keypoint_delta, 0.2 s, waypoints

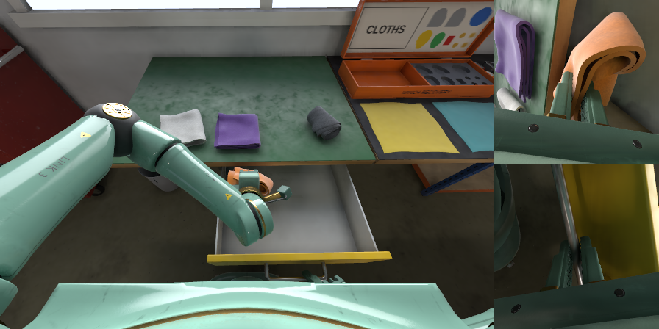R 163 575 1, -38 73 57, -1 -62 78, 12. L 4 476 254, -1 64 77, 0 77 -64, 12. Base. Head 0 57. Camera 1279, 0 84 54, 100 0 0

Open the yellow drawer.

R498500499498491509499506491 L499504499500496504500504498 E501500
